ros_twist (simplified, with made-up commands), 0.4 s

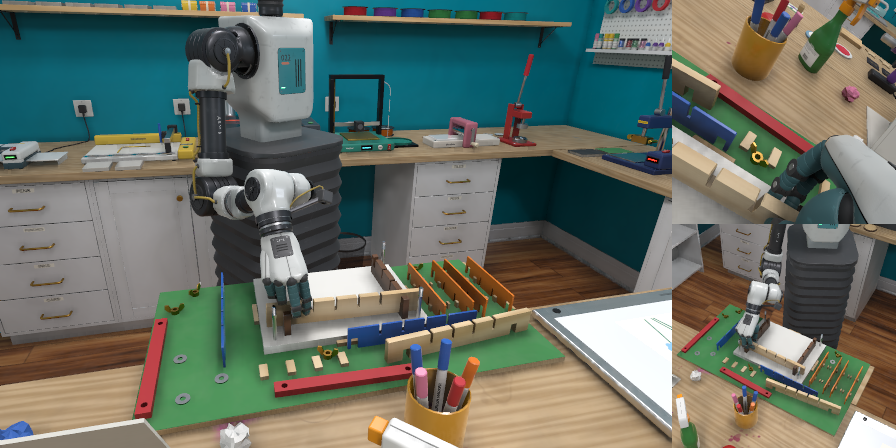R 452 -306 74, 4 10 -99, 87 -49 -1, 6, tips 16 35 125, 25 56 126, 6 56 124, -10 43 56, -22 42 50. Base. Camera 971 -729 522, -65 65 -39, 70 72 2

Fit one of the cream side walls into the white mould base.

twist: {linear: {x: -0.001, y: -0.001, z: -0.029}, angular: {x: 0.04, y: -0.04, z: 0.00}}
gripper: {position: 0.000}
thumb: {thumb_x: 0.000, thumb_y: 0.000, thumb_z: 0.000}
index: {index_x: 0.000, index_y: 0.000, index_z: 0.000}
middle: {middle_x: 0.000, middle_y: 0.000, middle_z: 0.000}
ring: {ring_x: 0.000, ring_y: 0.000, ring_z: 0.000}
little: {little_x: 0.000, little_y: 0.000, little_z: 0.000}
cmd_vel: {linear: {x: 0.000, y: 0.000}, angular: {z: 0.000}}
